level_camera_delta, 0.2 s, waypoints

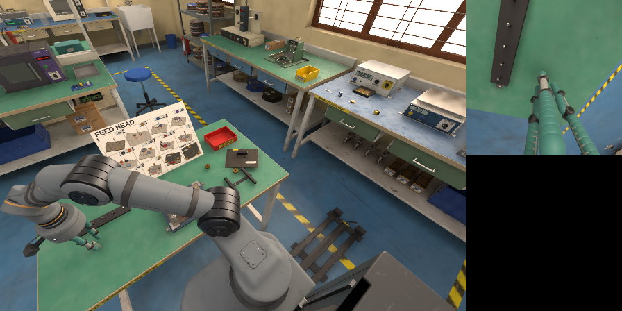R -512 715 245, 0 100 0, 98 0 19, 30. Base. Camera 762, 0 72 69, 100 0 0

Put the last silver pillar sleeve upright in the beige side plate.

R500511500500500500477 B500501500
